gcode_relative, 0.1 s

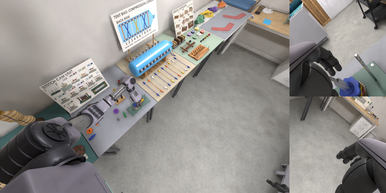R 455 -425 329, 0 0 -100, 100 0 0, 96, tips 15 -12 123, 26 105 124, 5 106 125, -16 106 122, -40 102 103. L 419 364 91, 0 -1 -100, 4 100 -1, 52, tips 15 -13 124, 24 -81 125, 5 -80 125, -11 -40 66, -27 -38 59. Base. Head 45 62. Camera 205 45 916, 33 33 -88, 71 -71 0

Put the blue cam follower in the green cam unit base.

T2 G91 G1 X0.4 Y0.1 Z13.8 A0.0 B0.0 C0.0 S53.7
